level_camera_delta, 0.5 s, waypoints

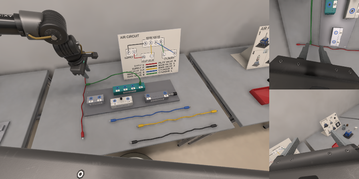R 562 153 255, 36 21 91, 92 5 -38, 110. L -264 471 449, 0 97 24, -3 24 -97, 34. Base. Head 5 54. Camera 656, 0 81 58, 100 0 0

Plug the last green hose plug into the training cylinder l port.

R500500501 L442605558472506511500 B500500500
